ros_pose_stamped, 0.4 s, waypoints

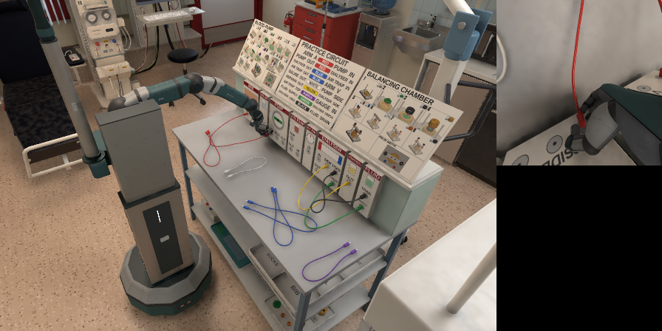R -40 -742 911, -58 -57 -58, 71 0 -71, 15, tips 17 26 107, 17 68 108, 6 44 74. Base. Camera -1289 194 1978, 65 -41 -64, -53 -85 0
pose: {position: {x: -0.0398, y: -0.7415, z: 0.9112}, orientation: {x: -0.543, y: -0.704, z: 0.453, w: 0.063}}
gripper: {position: 0.0146}
thumb: {thumb_x: 0.0170, thumb_y: 0.0261, thumb_z: 0.1067}
index: {index_x: 0.0172, index_y: 0.0678, index_z: 0.1079}
middle: {middle_x: 0.0061, middle_y: 0.0436, middle_z: 0.0740}
base: {forward: 0.0000, left: 0.0000, turn_left: 0.000}

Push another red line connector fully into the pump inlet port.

pose: {position: {x: -0.0386, y: -0.7400, z: 0.9103}, orientation: {x: -0.543, y: -0.704, z: 0.453, w: 0.063}}
gripper: {position: 0.0056}
thumb: {thumb_x: 0.0175, thumb_y: 0.0311, thumb_z: 0.1067}
index: {index_x: 0.0180, index_y: 0.0591, index_z: 0.1080}
middle: {middle_x: 0.0061, middle_y: 0.0437, middle_z: 0.0738}
base: {forward: 0.0000, left: 0.0000, turn_left: -0.001}
